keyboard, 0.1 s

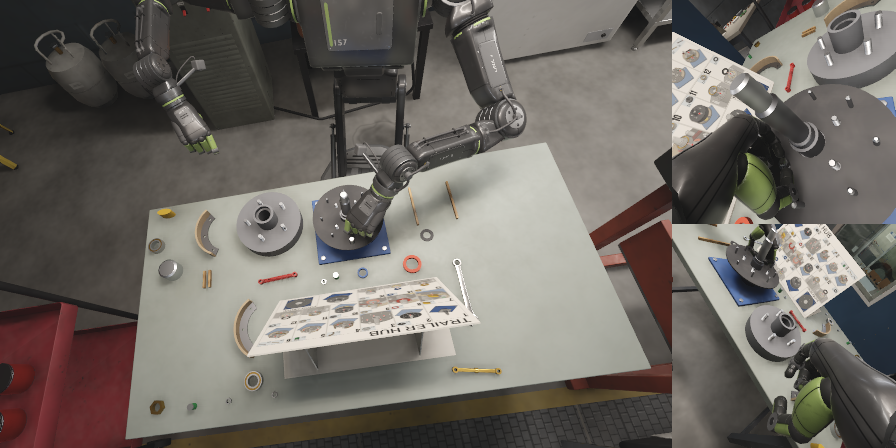R -430 747 577, -1 100 -1, 57 0 -82, 15, tips 17 26 106, 17 68 108, 6 44 74, -10 40 66, -21 39 60. L -26 838 360, -1 100 2, 74 0 68, 6, tips 18 -31 107, 18 -62 107, 7 -43 71, -10 -40 63, -21 -40 57. Base. Camera 1761, -10 91 40, 99 11 0

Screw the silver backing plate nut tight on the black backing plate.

R> x1 L> w1 q10
